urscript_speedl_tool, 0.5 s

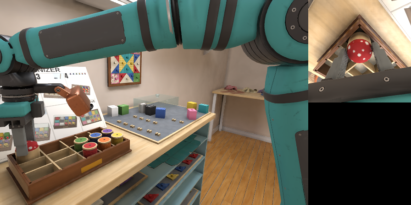R -321 216 385, 0 100 0, -34 0 94, 48. Camera 1136, 1 22 97, 100 -4 0

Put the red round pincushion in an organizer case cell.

speedl(in_tool([-0.001, 0.000, 0.019, 0.00, 0.00, 0.00]), a=5)
rq_move(153)
